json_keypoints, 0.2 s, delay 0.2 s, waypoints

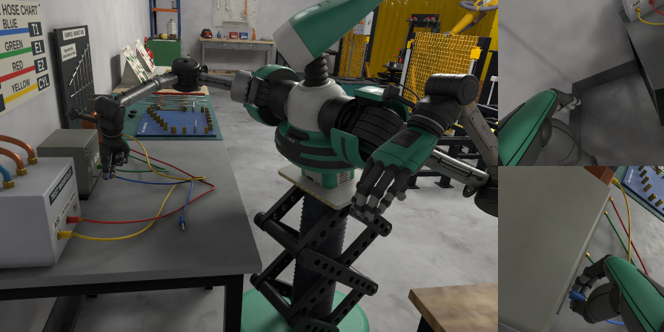R 579 -322 56, 21 20 -96, -41 -87 -27, 10, tips 15 32 125, 23 57 126, 6 58 125, -10 43 56, -22 42 51. L 261 402 232, 0 0 -100, -100 0 0, 96, tips 15 12 123, 21 -106 124, 4 -106 125, -13 -107 122, -28 -104 102. Base. Camera 775 761 520, -51 -78 -38, -85 53 5
{"right": {"points": [553.9, -346.0, 170.8, 584.8, -308.6, 60.1, 572.8, -334.5, 51.9], "thumb": [15.4, 32.4, 124.9], "index": [23.4, 56.6, 125.7], "middle": [6.5, 57.5, 125.0], "ring": [-10.5, 43.3, 55.5], "little": [-21.9, 42.0, 50.7]}, "left": {"points": [261.3, 402.0, 352.5, 203.2, 401.8, 232.5, 319.2, 402.0, 232.5], "thumb": [15.0, 12.0, 123.1], "index": [21.1, -105.7, 124.2], "middle": [4.0, -106.2, 125.3], "ring": [-12.6, -106.9, 121.5], "little": [-28.1, -104.4, 102.2]}, "base": [0.0, 0.0, 0.000]}

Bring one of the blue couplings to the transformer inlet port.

{"right": {"points": [560.5, -348.2, 170.1, 588.1, -314.1, 57.9, 580.2, -331.6, 52.4], "thumb": [20.7, 65.3, 110.8], "index": [20.1, 39.4, 118.0], "middle": [5.4, 44.1, 118.0], "ring": [-10.7, 43.7, 55.3], "little": [-21.5, 42.0, 50.7]}, "left": {"points": [261.3, 401.8, 353.1, 203.2, 401.8, 233.1, 319.2, 401.9, 233.1]}, "base": [0.1, -0.1, 0.000]}
